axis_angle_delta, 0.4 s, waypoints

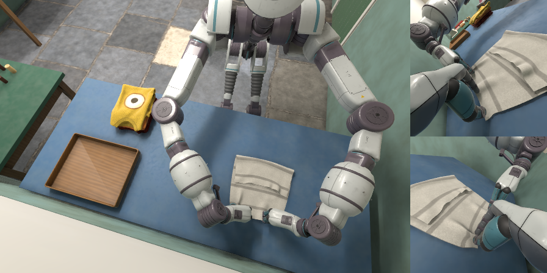R 871 -19 22, -11 2 -99, 6 100 2, 0, tips 23 47 152, 26 68 154, 9 56 78. L 898 136 38, 10 -2 -99, 22 98 0, 25, tips 21 -26 153, 22 -89 154, 9 -55 93. Base. Camera 952 -145 1053, -39 -6 -92, -11 99 -2

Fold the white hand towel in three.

right position: 0.0 0.0 -0.3; rotation: 0.21 0.86 0.46 0.1; thumb: 0.1 2.1 -0.8; index: 0.3 -2.1 -0.9; middle: 0.0 0.0 0.0
left position: 0.0 -0.5 -1.8; rotation: -0.93 0.01 -0.35 0.1; gripper: 2.5; thumb: 0.0 0.0 0.0; index: 0.0 0.0 0.0; middle: 0.0 0.0 0.0
base: 0.0 0.0 0.0
